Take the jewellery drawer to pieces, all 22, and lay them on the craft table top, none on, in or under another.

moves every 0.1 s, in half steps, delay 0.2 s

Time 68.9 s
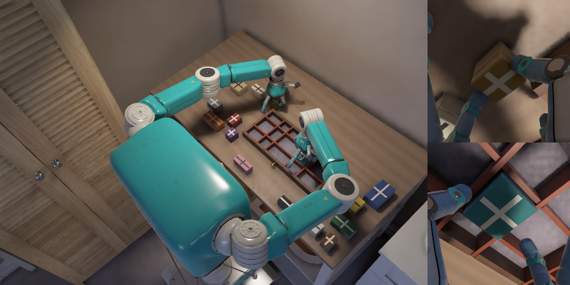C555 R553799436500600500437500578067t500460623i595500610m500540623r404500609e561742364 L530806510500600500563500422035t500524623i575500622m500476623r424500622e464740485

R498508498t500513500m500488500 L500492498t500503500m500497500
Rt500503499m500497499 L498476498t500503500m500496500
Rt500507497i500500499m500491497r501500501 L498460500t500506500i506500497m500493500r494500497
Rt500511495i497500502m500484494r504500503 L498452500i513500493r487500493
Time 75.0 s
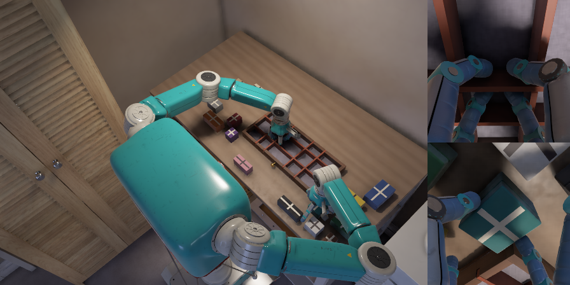C555 R558806384500600500436500577052t500468623i585500618m500533623r424500622e572742313 L531809462500600500489500401021t500519623i516500623m500484624r484500623e463745484

R498452498i509500493m500503500r485500490 L500492500t500495500i495500500m500501499r505500500
R500468498r487500491 L500484498t500495500i499500500m500500499r501500500
Rr491500494 L500472498t500495500i499500499
Ri504500496 L498460498t500498499i494500497m500507497r506500497
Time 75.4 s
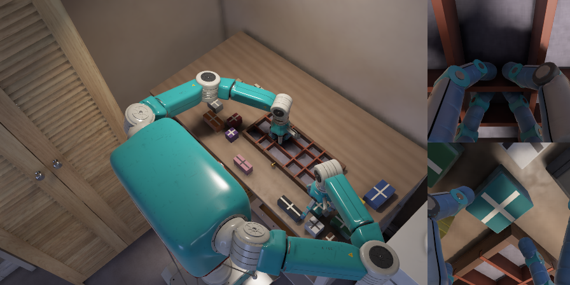C555 R558797384500600500436500577063t500462623i589500615m500538623r413500615e573737313 L531809462500600500489500401012t500513623i512500624m500488624r488500624e463745484

R498496500r498500498 L498450498t500494496i486500493m500516493r515500492
Rr499500499 L500444500t500490493i481500489m500521489r521500488
L500444500t500492495i485500492m500515492r515500492
Ri501500499 L500464498
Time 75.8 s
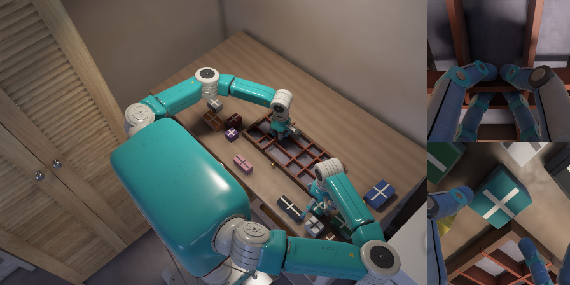C555 R558796384500600500436500577064t500462623i594500610m500539623r405500609e573737313 L531801462500600500489500401009t500511623i510500623m500489623r489500623e463741485

L498486498
hold
hold
hold
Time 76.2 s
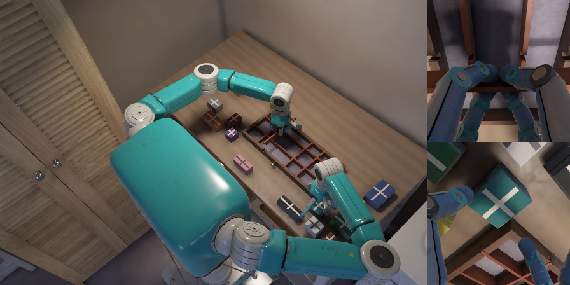C555 R558796384500600500436500577064t500462623i596500608m500539623r404500608e573737313 L531794462500600500489500401007t500510622i510500623m500490623r490500623e463737486

Rt500495502i497500503m500505502r503500503
Rt500484503i490500508m500516503r511500508
Rt500473501i482500512m500527501r519500512
Rt500474499i480500512m500529498r521500512
Rt500479497i484500509r515500508
hold
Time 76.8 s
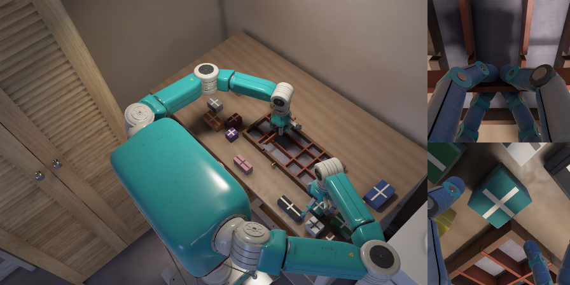C555 R558796384500600500436500577091t500447626i588500615m500552626r412500615e573737313 L531794462500600500489500401007t500510622i510500623m500490623r490500623e463737486

Ri496500502
hold
Rt500505500i495500500m500496500r505500500 L498496500
R498496506500504500500t500513500i488500500m500488500r512500500 L496496504
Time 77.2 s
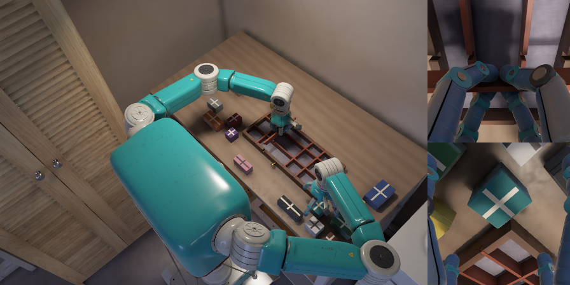C555 R558796384500600500436500577126t500427623i573500623m500572623r427500623e573737313 L531794462500600500489500401007t500510622i510500623m500490623r490500623e463737486

R499498514500508500500m500488500r512500500 L493496514
R497498528500514500500t500510500i489500500m500489500r511500500 L486494533
R498496542500522500500t500507500i489500500m500489500r511500500 L476490551
R497496558500530500500t500506500i489500500m500489500r511500500 L466492576
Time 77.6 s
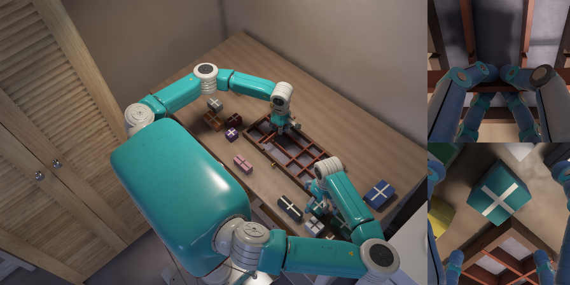C555 R558796386500600500439500579112t500437624i563500624m500562624r437500623e573737315 L530794464500600500489500401007t500510622i510500623m500490623r490500623e462737487

R495496568500536500500t500505500i489500500m500489500r511500500 L458496594
R495496574500538498500t500506500i489500500m500489500r511500500 L455496602
R498496576500538498500t500507500i489500500m500489500r512500500 L453494602
R498496576500540500500t500508500i489500500m500488500r512500500 L455496598500498500500
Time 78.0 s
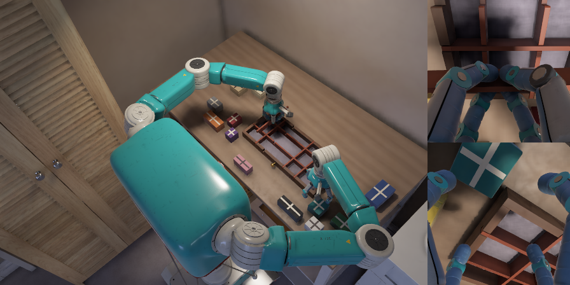C555 R558796398500600500457500590092t500445624i551500624m500550623r449500623e573740327 L524794480500600500489500401007t500510622i510500623m500490623r490500623e453736495

R497496574502538500500t500508500i488500500m500488500r512500500 L458498592
R497496570502536498500t500509500i488500500m500488500r512500500 L466502580
R497498564500532498500t500509500i487500500m500487500r512500500 L471508561
R496508552500526500500t500512500i488500500m500489500r511500500 L480518543
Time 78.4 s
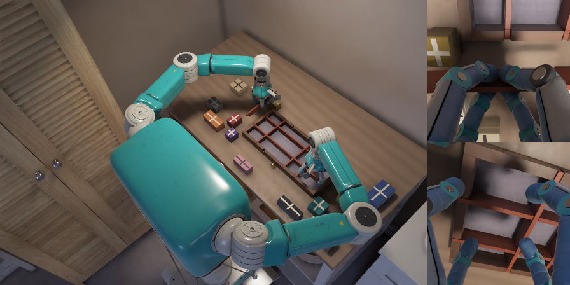C555 R558796415500600500486500599071t500453624i539500624m500538624r462500623e570742343 L514793502500600500490500400007t500510622i510500623m500490623r490500623e442734502

R498516540502520500500t500513500i494500500m500494500r506500500 L489532525
R499526526502514500500t500513499i495500499m500496499r505500499 L494552510
R499530514502508500500t500503499i495500499m500495499r504500499 L496564502
R498518506500504500500t500505498i489500496m500489496r511500496 L498554500
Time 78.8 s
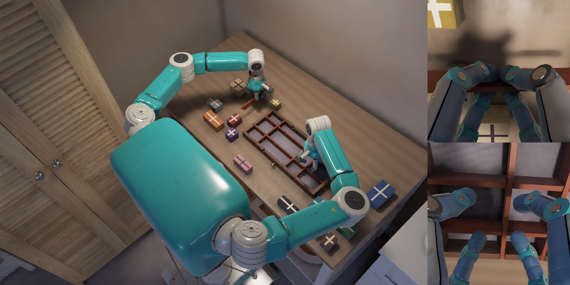C555 R558798427500600499507500600046t500466624i526500624m500525624r474500624e566744355 L510798512500600500490500400007t500510622i510500623m500490623r490500623e439736503

R498504500t500501500i499500500m500499500r501500500 L500532500
Rt500507498i494500497m500494497r506500497 L500512496
Rt500511497i489500495m500490495r511500495 L498500498
Rt500499501i502500501m500502501r498500501
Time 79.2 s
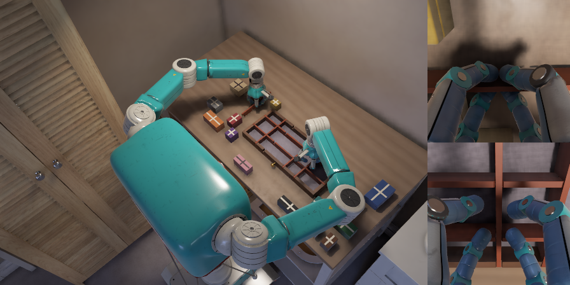C555 R558802429500600500511500599031t500474622i519500622m500518621r481500621e564746357 L510810513500600500490500400007t500510622i510500623m500490623r490500623e440742501

Rt500501500i499500500m500499500r501500500
R498500500t500499502i504500504m500504504r496500504 Lt500494496i489500494m500510494r510500495
R498516498t500503501i500500502m500500502r500500502 L500498498t500498499i496500499m500504499r503500499
R498534498i499500502m500499502 Lt500501500i501500500m500499500r499500500
